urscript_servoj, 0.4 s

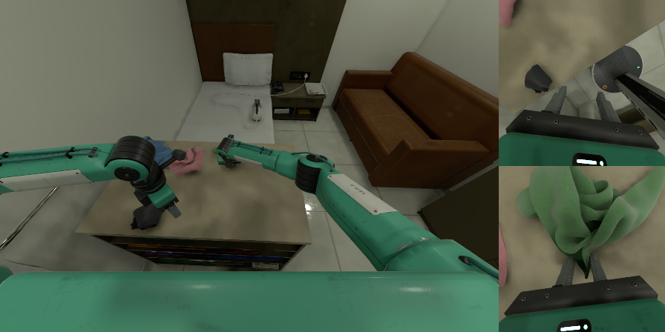R joints 65 -5 -90 48 52 -64 57, 717 103 816, 34 3 -94, 10 -100 0, 31. L joints 85 62 -89 143 86 -90 35, 358 235 1051, 0 0 -100, -71 -70 0, 60. Torso joints 720. Base. Head 0 50. Camera 133 2 1507, 64 0 -77, 0 -100 0
servoj([1.1334, -0.0952, -1.5674, 0.8444, 0.9009, -1.1128, 0.9955]) # right
rq_move(184) # right
servoj([1.4889, 1.0861, -1.5552, 2.4938, 1.4967, -1.5700, 0.6167]) # left
rq_move(117) # left
set_torso([0.720])
set_base([0.000, 0.000, 0.0000])
set_head([-0.0004, 0.8718])

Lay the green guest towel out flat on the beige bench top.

servoj([1.1331, -0.0931, -1.5633, 0.8449, 0.9038, -1.1097, 0.9928]) # right
rq_move(214) # right
set_base([0.000, 0.000, 0.0003])
